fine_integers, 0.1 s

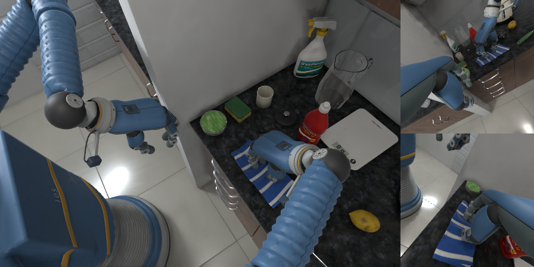R 769 -264 27, 0 -1 -100, -3 100 -1, 35, tips 26 45 198, 42 105 200, 11 105 200, -19 64 107. L 499 -46 162, -1 0 -100, -100 0 1, 36, tips 26 -43 198, 42 -105 200, 11 -106 199, -18 -65 107. Camera 488 -458 865, 17 46 -87, 85 -52 -10
76901,-26441,2707,-408,31372,-98,3453,2631,4476,19807,4163,10510,19981,1071,10529,19952,-1863,6428,10682,49920,-4563,16207,22175,-22197,-98,3607,2639,-4348,19788,4159,-10531,20005,1129,-10559,19939,-1843,-6482,10681

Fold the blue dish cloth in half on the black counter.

76822,-26493,2408,-409,31382,-75,3476,2658,4490,19821,4183,10486,19948,1067,10568,19872,-1867,6449,10627,49917,-4580,16196,22167,-22201,-98,3595,2624,-4309,19800,4156,-10532,20003,1156,-10552,19993,-1846,-6481,10692
